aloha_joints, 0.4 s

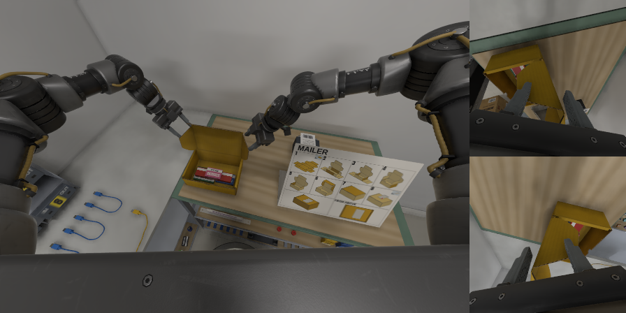R joints 103 24 -121 105 -34 -1 -111, 551 -69 222, 18 44 -88, -95 -13 -27, 58. L joints 90 33 -97 71 -66 25 4, 618 209 223, -3 -47 -88, 78 -56 27, 58. Torso joints 829. Base. Head -1 54. Camera 123 0 715, 58 -1 -81, -2 -100 0
[1.563, 0.568, -1.695, 1.241, -1.146, 0.436, 0.068, 0.52, 1.796, 0.421, -2.111, 1.833, -0.602, -0.020, -1.945, 0.53, 0.829, 0.000, 0.000, 0.000, -0.020, 0.951]

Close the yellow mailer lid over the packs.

[1.552, 0.552, -1.676, 1.287, -1.130, 0.400, 0.127, 0.52, 1.791, 0.361, -2.112, 1.793, -0.592, -0.018, -1.917, 0.53, 0.831, 0.000, 0.000, 0.000, -0.019, 0.951]
